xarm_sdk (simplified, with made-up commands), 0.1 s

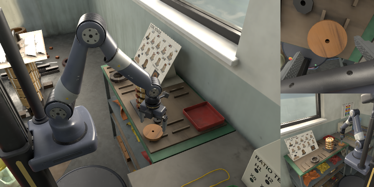R 436 -119 91, 0 0 -100, 58 -82 0, 110. Base. Camera 119 -799 881, 28 73 -62, 92 -39 -4
arm.set_servo_cartesian([436.2, -118.8, 90.7, 179.8, 0.1, 35.1])
arm.set_gripper_position(850)
base.move(0.0, 0.0, 0.0)

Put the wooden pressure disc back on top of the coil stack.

arm.set_servo_cartesian([436.3, -117.9, 62.3, 179.9, 0.2, 35.1])
